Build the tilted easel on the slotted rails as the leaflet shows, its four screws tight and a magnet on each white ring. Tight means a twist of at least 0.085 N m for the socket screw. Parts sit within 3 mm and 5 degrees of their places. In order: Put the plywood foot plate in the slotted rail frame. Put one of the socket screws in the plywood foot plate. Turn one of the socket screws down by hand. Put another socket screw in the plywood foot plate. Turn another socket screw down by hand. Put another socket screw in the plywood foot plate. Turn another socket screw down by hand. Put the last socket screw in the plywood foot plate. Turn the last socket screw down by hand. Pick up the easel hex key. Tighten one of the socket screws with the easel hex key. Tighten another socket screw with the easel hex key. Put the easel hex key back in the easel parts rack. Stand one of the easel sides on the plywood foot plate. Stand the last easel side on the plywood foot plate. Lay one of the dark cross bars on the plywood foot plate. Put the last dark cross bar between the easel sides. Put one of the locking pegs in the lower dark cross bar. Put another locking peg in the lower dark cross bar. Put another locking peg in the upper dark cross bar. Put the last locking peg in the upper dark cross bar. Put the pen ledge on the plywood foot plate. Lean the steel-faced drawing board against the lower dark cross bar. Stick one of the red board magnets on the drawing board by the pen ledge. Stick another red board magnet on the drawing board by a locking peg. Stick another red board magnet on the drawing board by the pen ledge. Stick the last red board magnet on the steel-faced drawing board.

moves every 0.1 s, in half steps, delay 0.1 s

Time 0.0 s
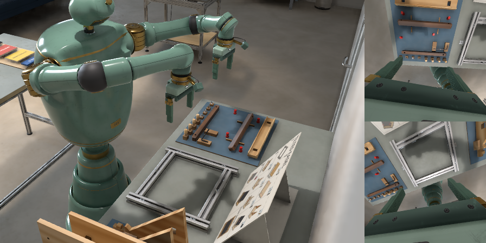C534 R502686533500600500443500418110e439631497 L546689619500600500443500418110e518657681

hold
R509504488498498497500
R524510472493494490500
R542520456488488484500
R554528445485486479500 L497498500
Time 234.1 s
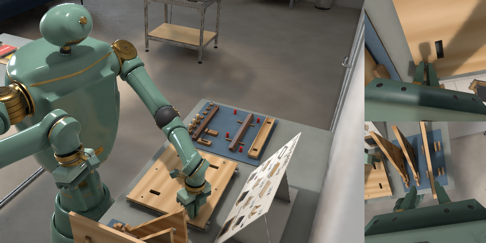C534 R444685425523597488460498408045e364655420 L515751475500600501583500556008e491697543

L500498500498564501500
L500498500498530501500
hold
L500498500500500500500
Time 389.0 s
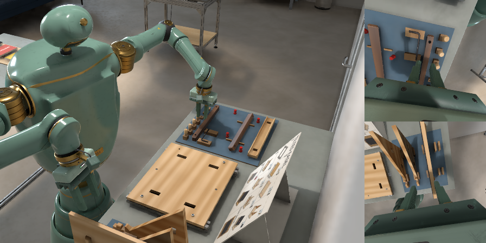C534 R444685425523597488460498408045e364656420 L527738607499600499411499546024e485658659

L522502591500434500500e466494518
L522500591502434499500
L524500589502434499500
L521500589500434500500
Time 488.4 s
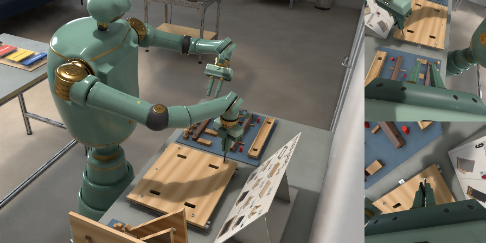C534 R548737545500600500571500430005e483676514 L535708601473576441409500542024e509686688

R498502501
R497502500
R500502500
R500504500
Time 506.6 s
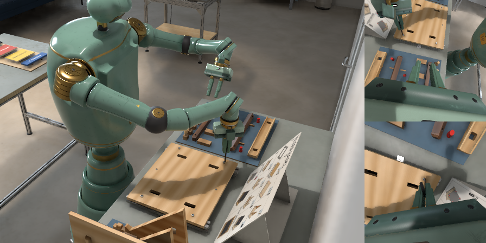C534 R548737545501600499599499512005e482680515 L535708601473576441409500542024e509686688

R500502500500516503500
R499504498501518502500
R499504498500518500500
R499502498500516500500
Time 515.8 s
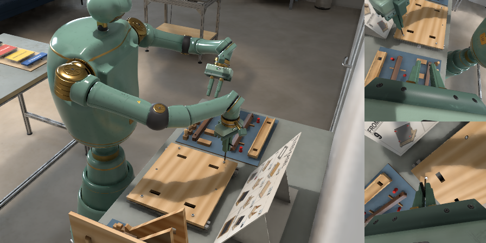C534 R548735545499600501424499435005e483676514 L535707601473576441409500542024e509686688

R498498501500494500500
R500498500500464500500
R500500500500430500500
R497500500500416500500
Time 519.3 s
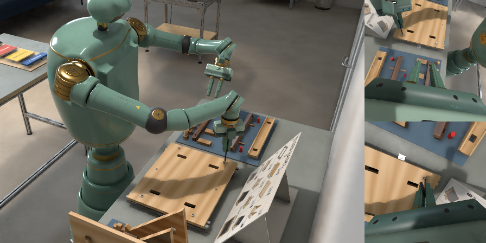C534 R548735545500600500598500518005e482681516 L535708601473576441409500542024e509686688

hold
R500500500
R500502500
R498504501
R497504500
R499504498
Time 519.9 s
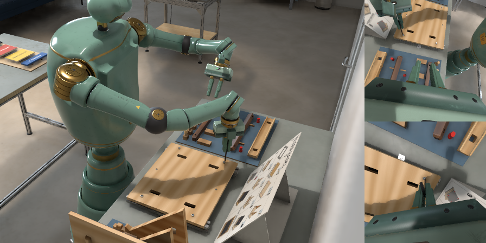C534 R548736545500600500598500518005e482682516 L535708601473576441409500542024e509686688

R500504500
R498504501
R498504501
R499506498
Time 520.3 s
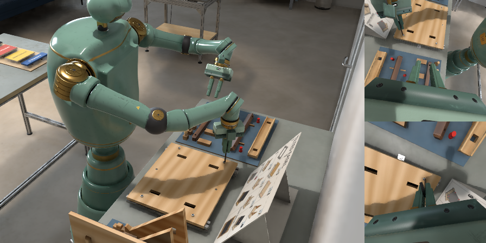C534 R548737545500600500598500518005e482682517 L535708601473576441409500542024e509686688

hold
hold
R499504498
hold
hold
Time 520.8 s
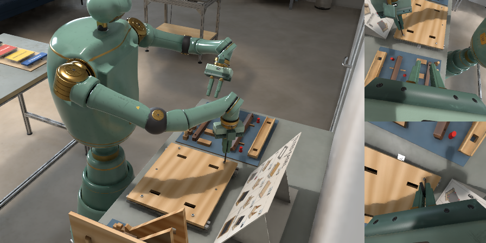C534 R548737545500600500598500518005e482682517 L535708601473576441409500542024e509686688

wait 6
R499502498
hold
R499500498
R497498500
hold
R497498500
hold
hold
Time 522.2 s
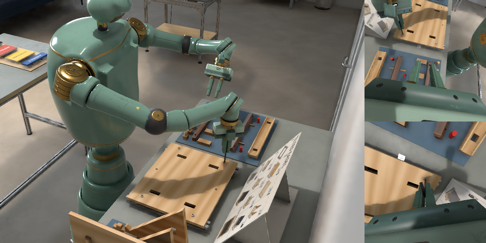C534 R548737545500600499598500518005e482682516 L535707601473576441409500542024e509686688

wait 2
R498500501
R498502501
R498504501
R498506501
R498506501500504500500
R498504501500512500500
R500502500500518500500
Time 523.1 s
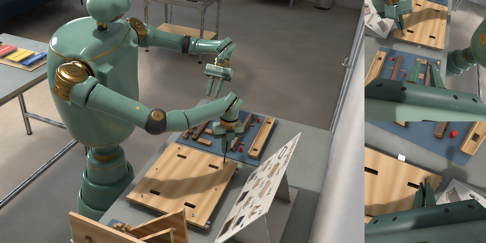C534 R548737545500600499599500516005e481682516 L535707601473576441409500542024e509686688

R499504498500520500500
R499504498500520500500
R499504498500520500500
R499504498500520500500
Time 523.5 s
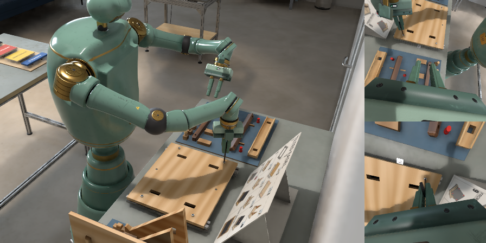C534 R548737545500600499600500502005e482682516 L535707601473576441409500542024e509686688

R499504498500518500500
R499504498500518500500
R499504498500520500500
R499504498500520500500
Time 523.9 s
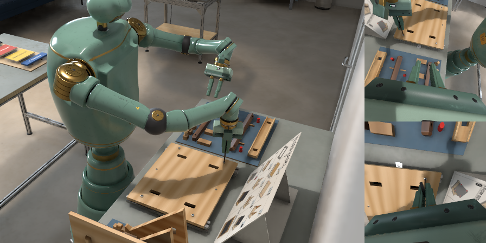C534 R548737545500600499599500489005e481682516 L535707601473576441409500542024e509686688

R499504498500520500500
R500500500500492500500
hold
hold
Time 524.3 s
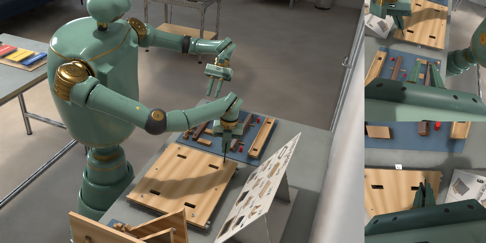C534 R548737545500600499599500484005e481682516 L535708601473576441409500542024e509686688

hold
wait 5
R500500500500504500500
R500500500500508500500
R500498500500510500500
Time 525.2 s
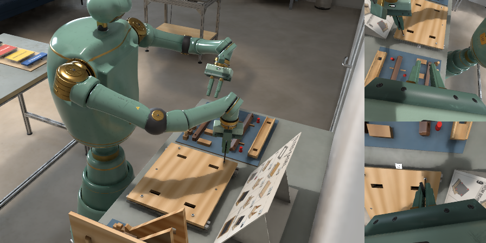C534 R548737545500600499599500485005e482682516 L535707601473576441409500542024e509686688

R500500500500512500500
R500500500500512500500
R498500501499512498500
R498500501499512498500
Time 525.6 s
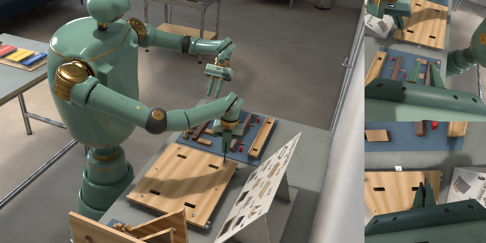C534 R548737545499600499597500477005e482682517 L535707601473576441409500542024e509686688

R499500498502512499500
R499500498503512500500
R500500500500512500500
R500500500498512501500
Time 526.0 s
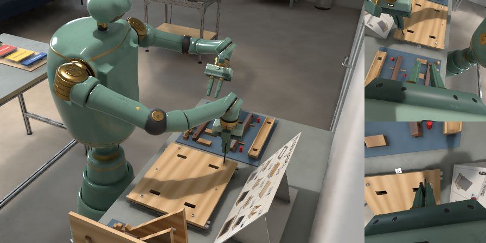C534 R548737545500600500595500469005e481682516 L535707601473576441409500542024e509686688

R500500500500510500500
R500500500500510500500
R500500500500512500500
R500500500500512500500
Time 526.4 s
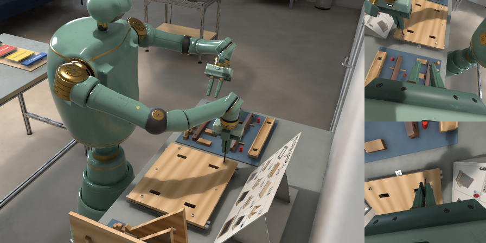C534 R548737545499600499592500460005e482682516 L535707601473576441409500542024e509686688

R498500501499512498500
R498500501499512498500
R497500500502512499500
R499500498503512500500
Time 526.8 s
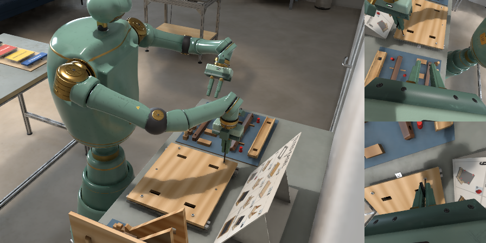C534 R548737545500600499588500452005e482682516 L535707601473576441409500542024e509686688

R498500501500512500500
R498500501498512501500
R498500501500510500500
R500500500501512502500
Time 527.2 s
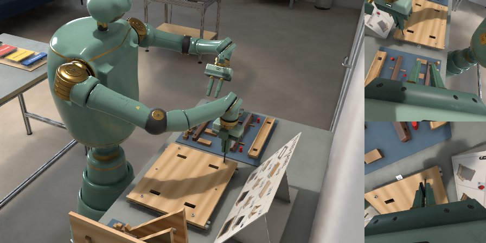C534 R548737545500600499583500445005e482682516 L535708601473576441409500542024e509686688

R498500501500512500500
R498500501500512500500
R498500501500512500500
R498498501500512500500
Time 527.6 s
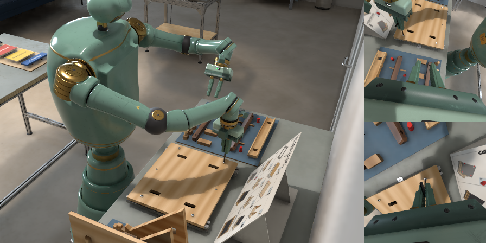C534 R548737545500600499578500437005e482682516 L535708601473576441409500542024e509686688

R498498501500510500500
R499498498503510500500
R499500498503512500500
R498502501500512500500
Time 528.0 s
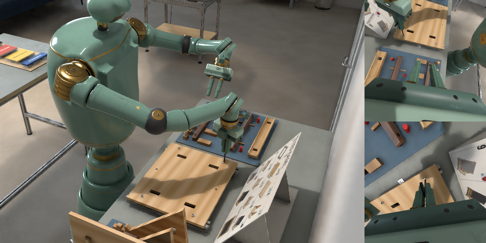C534 R548737545499600500573500431005e482682516 L535708601473576441409500542024e509686688

R498502501498512501500
R498500501500512500500
R498498501500512500500
R498498501500512500500
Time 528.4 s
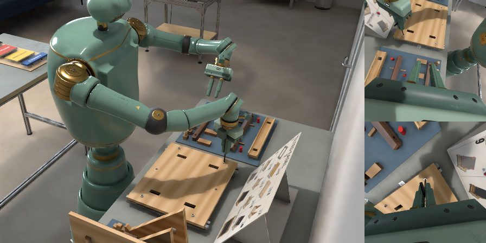C534 R548738545500600499566500425005e482682516 L535708601473576441409500542024e509686688

R498498501500512500500
R498498501500496500500
hold
hold
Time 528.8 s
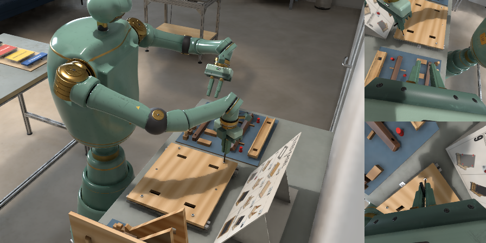C534 R548738545500600499565499424005e482682516 L535708601473576441409500542024e509686688

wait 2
R500500500
R500502500
R500504500
R500506500
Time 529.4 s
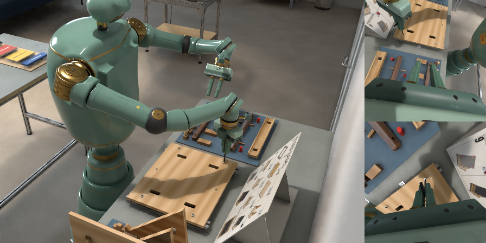C534 R548738545499600499565500424005e482682516 L535707601473576441409500542024e509686688

hold
hold
R497504500
hold
hold
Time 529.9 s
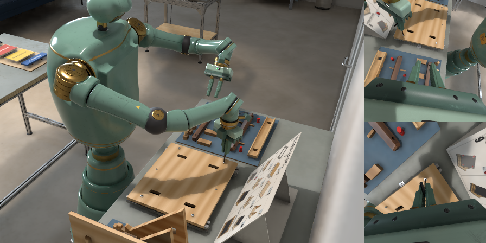C534 R548738545500600499565499424005e482682516 L535708601473576441409500542024e509686688

hold
hold
R500504500
R500506500
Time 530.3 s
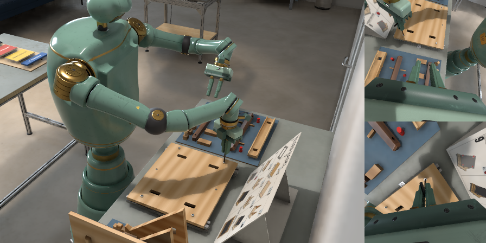C534 R548738545500600499565499424005e482682516 L535707601473576441409500542024e509686688

hold
R499508498
hold
R499508498500508500500
R499508498500522500500
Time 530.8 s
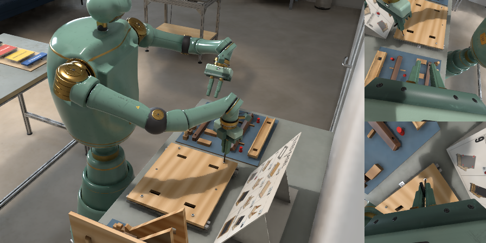C534 R548738545500600499565499424005e482682516 L535707601473576441409500542024e509686688

R499508498500532500500
R499508498500536500500
R497508500500538500500
R497508500500538500500
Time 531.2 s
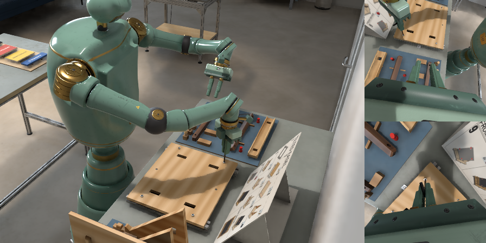C534 R548738545500600499549499413005e482682516 L535707601473576441409500542024e509686688

R497508500500538500500
R499508498501538502500
R499508498501532502500
R497508500500524500500
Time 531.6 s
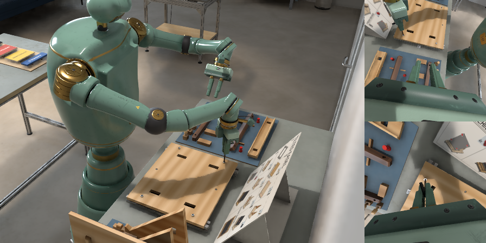C534 R548738545500600499525499403005e482682516 L535707601473576441409500542024e509686688

R497508500500516500500
R497508500500514500500
R498508497501514502500
R498508497501514502500
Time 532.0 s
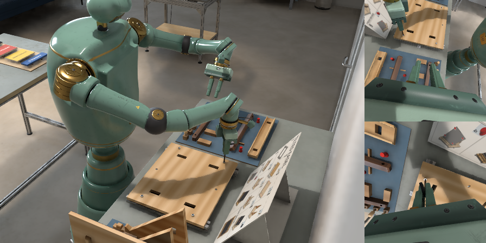C534 R548738545500600499512499401005e482682516 L535707601473576441409500542024e509686688

R496508498500514500500
R499508498500514500500
R500508497501514502500
R500510497501514502500
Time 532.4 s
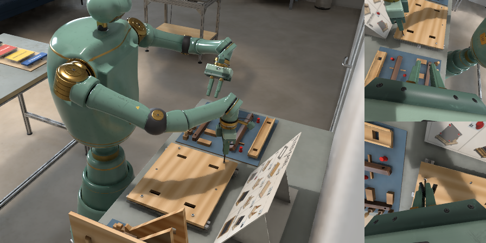C534 R548738545500600500503500400005e482682516 L535707601473576441409500542024e509686688

R499508498500514500500
R499508498500514500500
R499508498500514500500
R499510498500514500500
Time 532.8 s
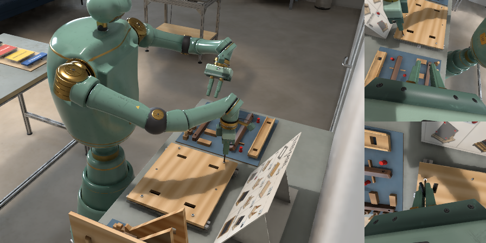C534 R548738545499600500494500400005e482682516 L535707601473576441409500542024e509686688

R499508498500514500500
R499508498500514500500
R499508498500514500500
R500500500500496500500
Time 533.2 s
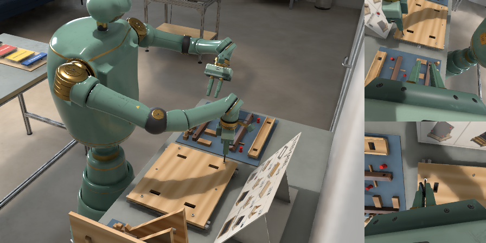C534 R548738545499600500485500401005e482681516 L535707601473576441409500542024e509686688

hold
hold
hold
hold
R500500500500504500500
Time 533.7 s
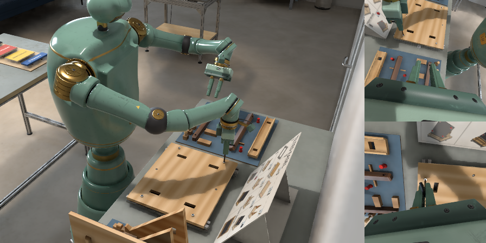C534 R548738545499600500487500401005e482681516 L535707601473576441409500542024e509686688

R500500500500508500500
R501500502500510500500
R501500502500510500500
R500500500500500500500
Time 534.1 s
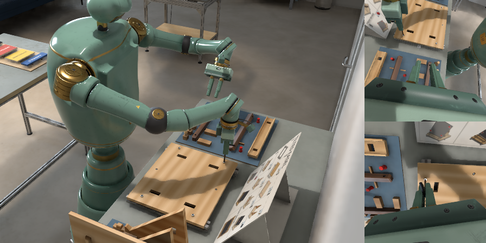C534 R548738545499600500483499401005e482681516 L535707601473576441409500542024e509686688

hold
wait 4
R500498500
R500494500
R500490500
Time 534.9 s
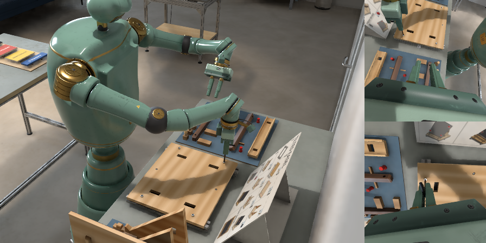C534 R548738545499600499483499401005e482681516 L535707601473576441409500542024e509686688

R500484500
R497476502499498498500
R482472509499488498500
R462474516502474499500
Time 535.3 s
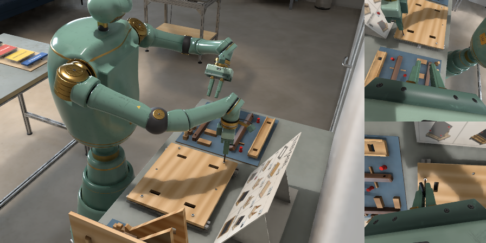C534 R548737545499600499484499401005e482681516 L536708601473576441409500542024e509686688

R453490517501468502500
R454494519500468503500
R454492522500468503500
R453490520501466502500
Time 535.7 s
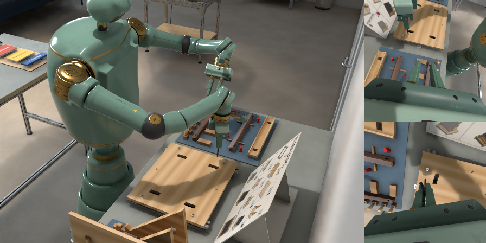C534 R540733549500600499504499400005e479683509 L535708601473576441409500542024e509686688

R451490521501466502500
R448490521500466500500
R448494521500468500500
R448498521500468503500
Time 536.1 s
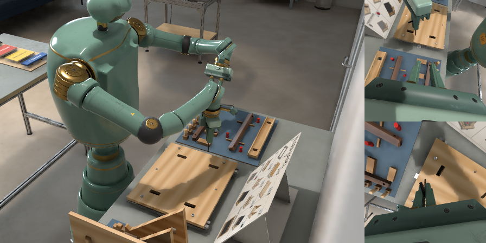C534 R530730553501600500528499404005e477684504 L535708601473576441409500542024e509686688

R450504520500466503500
R450508520501466502500
R450508520501466502500
R451508521498468501500e492518499
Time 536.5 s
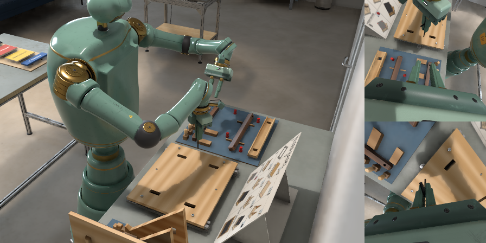C534 R520730557501600500551500414005e475686501 L535708601473576441409500542024e509686688

R452508523498468501500
R453508525500468500500
R455508521501468502500
R457508519501468502500
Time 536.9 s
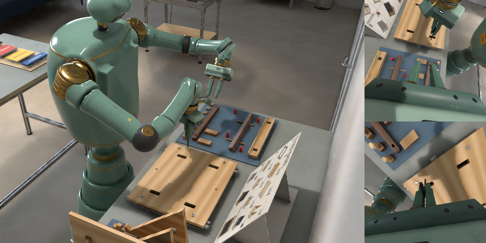C534 R510732562501600500570499428005e473689501 L535708601473576441409500542024e509686688

R466504515500476500500
R476500511500484500500
R488498507498492501500
hold
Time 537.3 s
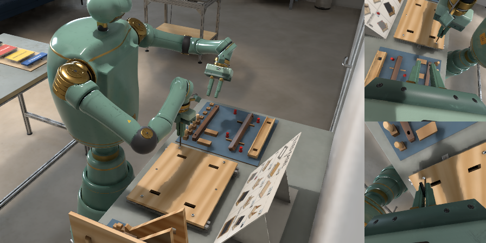C534 R503733566501600500582499442005e472691501 L535707601473576441409500542024e509686688

hold
hold
hold
R498504501
R498508501
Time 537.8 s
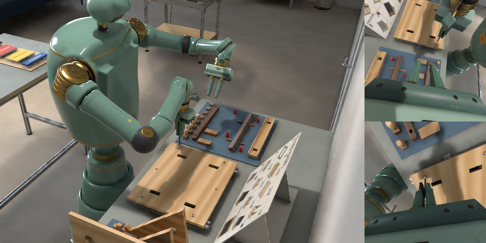C534 R502733566500600499582500443005e473690501 L535708601473576441409500542024e509686688

R497508502
R497508502e492514503
hold
hold
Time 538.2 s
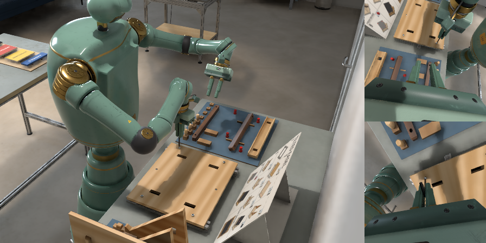C534 R502735566500600499582500443005e472692502 L535707601473576441409500542024e509686688

hold
hold
hold
hold
hold
hold
hold
hold
R500498500
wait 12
R498502501
hold
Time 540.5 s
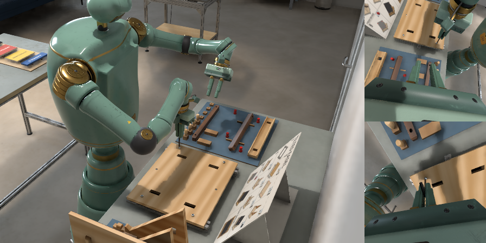C534 R502735566500600499582499443005e472693502 L535708601473576441409500542024e509686688

R499502498
R499502498
hold
R498502501
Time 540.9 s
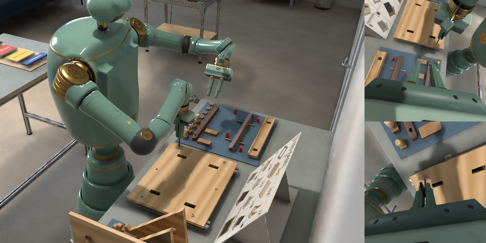C534 R502736566500600499582500443005e471693502 L535708601473576441409500542024e509686688

R498504501
hold
R500502500
R500502500
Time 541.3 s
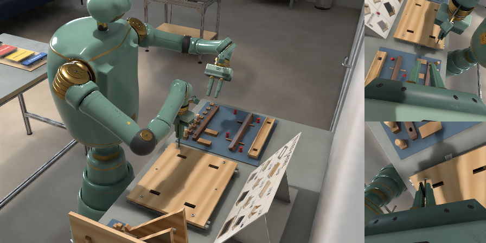C534 R502736566500600499582500443005e471694502 L535708601473576441409500542024e509686688

R500502500
R500502500
hold
hold
R500500500
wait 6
R500502500
hold
hold
R497504500
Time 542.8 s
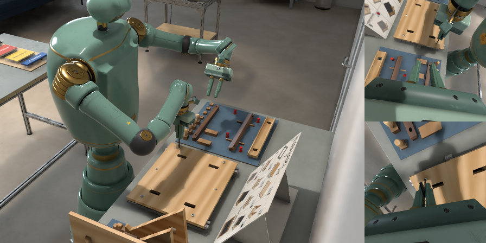C534 R502737566500600499582500443005e471694503 L535707601473576441409500542024e509686688

hold
R499502498
hold
hold
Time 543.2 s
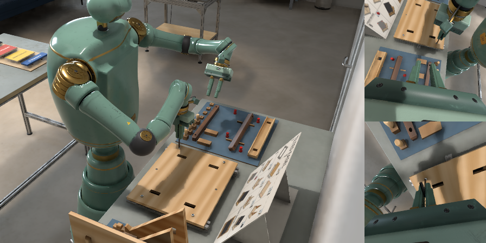C534 R502737566500600500582499443005e471694502 L535708601473576441409500542024e509686688

hold
R498504501
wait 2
R500502500
hold
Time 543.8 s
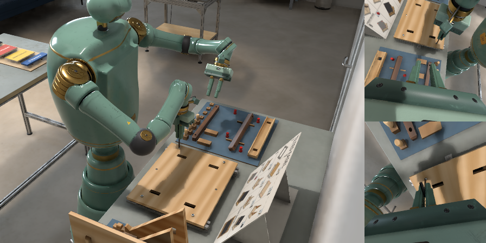C534 R502737566500600499582499443005e471694502 L535707601473576441409500542024e508686688

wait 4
R498504501
hold
hold
R497502500
